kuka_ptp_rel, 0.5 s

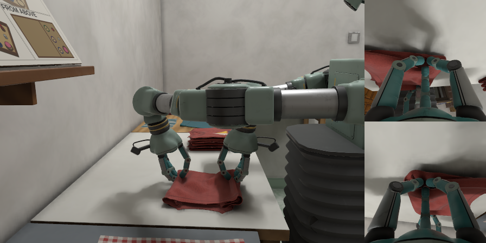R joints 80 9 -83 118 -160 141 174, 390 -2 32, 18 -12 -98, 54 84 -1, 9, tips 0 -13 146, 10 5 145, -11 7 145. L joints 89 4 -94 52 -106 110 -40, 556 -5 31, -28 -15 -95, 62 -78 -5, 9, tips 0 13 145, 10 -5 146, -11 -6 145. Torso joints 237. Base. Camera 425 864 368, 13 -97 -20, -99 -12 -2

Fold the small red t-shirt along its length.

R: PTP_REL {A1 -1.01, A2 1.37, A3 1.53, A4 2.77, A5 0.72, A6 -1.51, A7 -1.29}
R: GRIP(36.7)
R: SET_thumb({thumb_x 0.0, thumb_y -5.5, thumb_z 0.2})
R: SET_index({index_x 2.4, index_y 1.4, index_z -0.3})
R: SET_middle({middle_x -2.4, middle_y 1.7, middle_z -0.1})
L: PTP_REL {A1 0.87, A2 -0.92, A3 -1.17, A4 -0.39, A5 -0.90, A6 0.02, A7 -1.32}
L: GRIP(36.9)
L: SET_thumb({thumb_x 0.0, thumb_y 5.3, thumb_z -0.8})
L: SET_index({index_x 2.0, index_y -1.1, index_z -0.9})
L: SET_middle({middle_x -2.9, middle_y -1.3, middle_z 0.1})
